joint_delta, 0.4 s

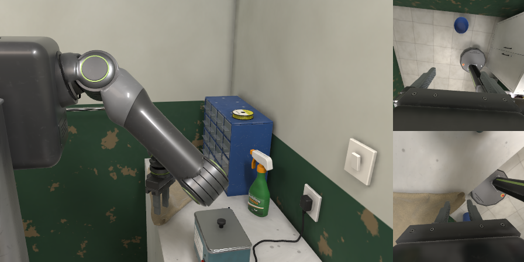R joints -31 42 127 37 -89 145, 206 -394 963, -1 -1 -100, -79 62 1, 41. L joints 6 145 135 -41 60 -151, 310 320 1370, 0 0 -100, 0 -100 0, 110. Torso joints 921. Camera -749 -281 1576, 92 -22 -34, -22 -98 3

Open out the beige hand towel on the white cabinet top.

R567526484538456353500 L502499501499501501500
